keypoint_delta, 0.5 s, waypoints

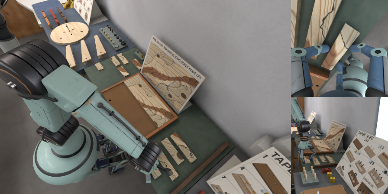R 7 686 84, 4 100 2, -84 4 -55, 58, tips 0 -37 138, 32 19 138, -32 19 138. Base. Camera 693, 0 84 54, 100 0 0

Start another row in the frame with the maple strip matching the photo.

R500507500480501487521499513t500507497i492495496m508495496 B500500500
